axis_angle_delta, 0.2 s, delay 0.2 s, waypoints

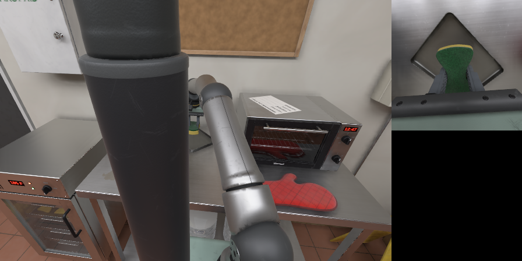R 692 219 103, -1 0 -100, -1 100 0, 36. Base. Camera -160 108 579, 86 10 -51, 12 -99 1

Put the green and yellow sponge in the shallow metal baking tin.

position: 0.8 -0.3 -4.8; rotation: -0.95 -0.32 -0.01 0.2; gripper: 3.4
base: 0.0 -0.1 0.0
